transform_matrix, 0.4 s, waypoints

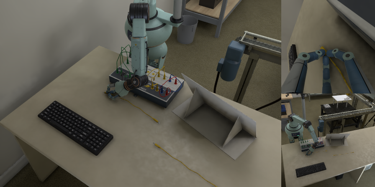R 517 105 8, 19 -72 -66, -18 64 -75, 8, tips 0 -17 147, 9 -2 142, -9 -2 142. Base. Camera 1338 881 1147, -58 -39 -71, -56 83 0
matrix: -0.967 -0.176 0.187 0.517 -0.256 0.640 -0.724 0.105 0.008 -0.748 -0.664 0.008; gripper: 0.008; thumb: 0.000 -0.017 0.147; index: 0.009 -0.002 0.142; middle: -0.009 -0.002 0.142
base: 0.000 0.000 0.000

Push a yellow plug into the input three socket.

matrix: -0.965 -0.179 0.192 0.517 -0.262 0.647 -0.716 0.101 0.004 -0.741 -0.671 -0.001; gripper: 0.015; thumb: 0.000 -0.016 0.147; index: 0.003 0.003 0.142; middle: -0.003 0.003 0.142
